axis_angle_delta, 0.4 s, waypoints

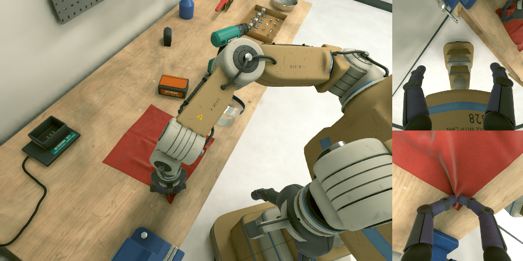R 488 -210 13, 1 0 -100, -99 15 -1, 0, tips 0 -9 143, 0 5 142. L 347 5 277, 0 0 -100, 0 -100 0, 126, tips 0 75 146, 0 -74 147. Camera 536 38 709, -22 -52 -82, -96 27 9

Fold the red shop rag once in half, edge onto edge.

right position: -0.2 -0.3 0.4; rotation: 0.05 0.03 -1.00 1.5; thumb: 0.0 2.1 -1.2; index: 0.0 -2.9 -1.8
left position: 0.0 0.0 0.0; rotation: -0.66 -0.75 -0.07 0.1
